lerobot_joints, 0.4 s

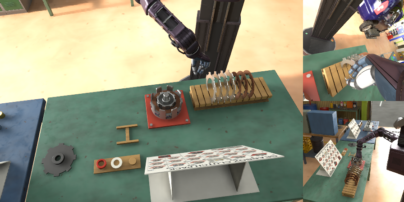R joints 92 40 -111 95 118 -56 -96, 470 -92 189, 30 2 -95, -66 73 -19, 11, tips 13 28 105, 20 51 105, 5 51 106, -8 33 55, -18 33 50. Torso joints 800. Base. Camera 1153 -117 912, -56 -17 -81, -20 98 -6
{"j1.pos": 91.6, "j2.pos": 40.1, "j3.pos": -110.6, "j4.pos": 94.8, "j5.pos": 117.9, "j6.pos": -56.2, "j7.pos": -96.2, "grip.pos": 14, "thumb_x.pos": 12.6, "thumb_y.pos": 27.6, "thumb_z.pos": 104.8, "index_x.pos": 19.7, "index_y.pos": 51.3, "index_z.pos": 105.1, "middle_x.pos": 4.9, "middle_y.pos": 51.1, "middle_z.pos": 105.7, "ring_x.pos": -8.5, "ring_y.pos": 33.4, "ring_z.pos": 55.1, "little_x.pos": -18.1, "little_y.pos": 32.7, "little_z.pos": 49.9, "t1.pos": 800.1, "forward.pos": 0.0, "left.pos": 0.0, "turn_left.pos": 0.0}

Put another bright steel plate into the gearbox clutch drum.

{"j1.pos": 88.6, "j2.pos": 36.3, "j3.pos": -106.6, "j4.pos": 88.2, "j5.pos": 128.5, "j6.pos": -56.7, "j7.pos": -87.8, "grip.pos": 14, "thumb_x.pos": 12.8, "thumb_y.pos": 27.5, "thumb_z.pos": 104.8, "index_x.pos": 19.7, "index_y.pos": 50.9, "index_z.pos": 105.9, "middle_x.pos": 4.9, "middle_y.pos": 51.2, "middle_z.pos": 105.8, "ring_x.pos": -8.5, "ring_y.pos": 33.4, "ring_z.pos": 54.6, "little_x.pos": -17.9, "little_y.pos": 32.7, "little_z.pos": 49.9, "t1.pos": 800.2, "forward.pos": 0.1, "left.pos": -0.1, "turn_left.pos": 0.0}
